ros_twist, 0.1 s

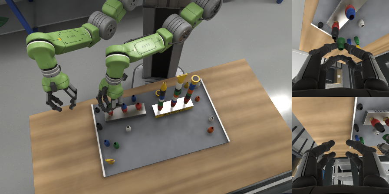R 577 -395 220, 39 12 -91, -28 96 0, 28, tips 18 -22 146, 18 22 146, -18 22 147, -18 -22 147. L 557 -234 182, 34 -22 -91, 54 84 0, 11, tips 18 14 146, 18 -13 146, -18 -5 145, -18 5 146. Base. Camera 902 -55 992, -45 -3 -89, -8 100 1

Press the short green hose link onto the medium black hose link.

right_twist: {linear: {x: 0.000, y: 0.000, z: 0.000}, angular: {x: 0.00, y: 0.00, z: 0.00}}
right_gripper: {position: 0.028}
right_thumb: {thumb_x: 0.000, thumb_y: 0.000, thumb_z: 0.000}
right_index: {index_x: 0.000, index_y: 0.000, index_z: 0.000}
right_middle: {middle_x: 0.000, middle_y: 0.000, middle_z: 0.000}
right_ring: {ring_x: 0.000, ring_y: 0.000, ring_z: 0.000}
left_twist: {linear: {x: -0.013, y: -0.026, z: -0.010}, angular: {x: 0.04, y: 0.05, z: 0.04}}
left_gripper: {position: 0.000}
left_thumb: {thumb_x: 0.000, thumb_y: 0.000, thumb_z: 0.000}
left_index: {index_x: 0.000, index_y: 0.000, index_z: 0.000}
left_middle: {middle_x: 0.000, middle_y: 0.000, middle_z: 0.000}
left_ring: {ring_x: 0.000, ring_y: 0.000, ring_z: 0.000}
cmd_vel: {linear: {x: 0.000, y: 0.000}, angular: {z: 0.00}}
